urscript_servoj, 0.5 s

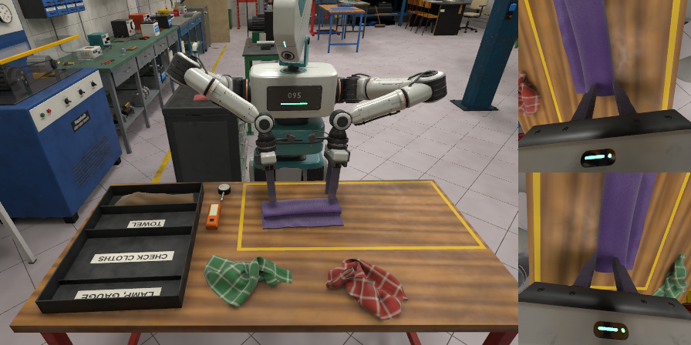R joints 125 26 -128 124 -89 51 -1, 401 -88 874, 22 9 -97, 97 5 23, 39. L joints 111 38 -114 128 -97 67 3, 393 116 874, 23 -7 -97, -97 -5 -23, 40. Torso joints 308. Base. Camera 1299 -106 1535, -85 -2 -53, -1 100 -2
servoj([2.1785, 0.4470, -2.2409, 2.1691, -1.5449, 0.8825, -0.0206]) # right
rq_move(176) # right
servoj([1.9333, 0.6663, -1.9814, 2.2391, -1.7006, 1.1754, 0.0516]) # left
rq_move(176) # left
set_torso([0.308])
set_base([0.000, 0.000, 0.0000])

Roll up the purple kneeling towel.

servoj([2.0772, 0.4500, -2.2397, 2.1539, -1.7159, 0.8851, 0.0524]) # right
rq_move(182) # right
servoj([1.8826, 0.6457, -2.0285, 2.2473, -1.8410, 1.1450, 0.1304]) # left
rq_move(182) # left
set_torso([0.309])
set_base([0.000, 0.000, -0.0001])
